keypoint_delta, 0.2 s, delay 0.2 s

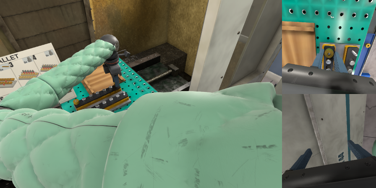R 513 844 405, -47 58 67, 36 81 -45, 110. L -153 550 662, 0 100 0, 40 0 -91, 31. Base. Camera 1568, -3 70 72, 100 4 0

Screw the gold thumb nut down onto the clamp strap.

R500500500 L500500499529500535471501466 B500500500
